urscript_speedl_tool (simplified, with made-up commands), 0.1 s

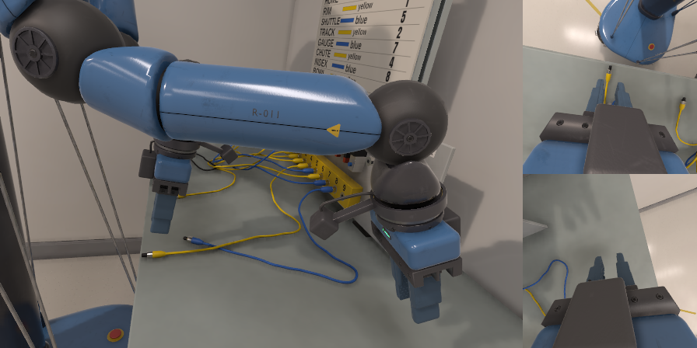R 216 259 292, 38 93 4, 11 0 -99, 25. L -134 290 457, -17 99 -5, -26 0 97, 23. Base. Camera 362, 4 38 92, 99 -12 0

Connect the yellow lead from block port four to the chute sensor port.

right: speedl(in_tool([0.000, 0.000, 0.000, 0.00, 0.00, 0.00]), a=5)
right: rq_move(186)
left: speedl(in_tool([-0.008, -0.003, 0.030, -0.04, 0.00, 0.04]), a=5)
left: rq_move(192)
set_base([0.000, 0.000, 0.00])
